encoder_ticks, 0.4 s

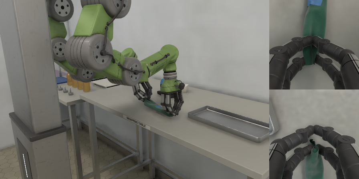R joints -15 -31 80 50 127 128 -22, 435 -134 923, -2 -13 -99, -98 18 0, 0, tips 18 -5 147, 18 5 149, -18 7 147, -18 -8 147. L joints 6 -10 44 69 87 -135 50, 470 95 929, -4 -57 -82, -100 7 1, 0, tips 19 2 147, 18 -8 148, -18 -11 147, -18 6 148. Torso joints 801. Base. Camera -327 -847 1321, 59 76 -27, 78 -62 -4
1877,1698,2959,2614,3494,3504,1799,0,18,-5,147,18,5,149,-18,7,147,-18,-8,147,2115,1936,2546,2834,3035,509,2621,0,19,2,147,18,-8,148,-18,-11,147,-18,6,148,801,0,0,2048

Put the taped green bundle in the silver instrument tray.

1880,1720,2944,2602,3499,3495,1802,0,18,11,139,18,-21,134,-18,-16,135,-18,15,135,2112,1956,2533,2820,3024,524,2610,0,19,-14,138,18,16,135,-18,12,136,-18,-17,135,801,0,0,2048
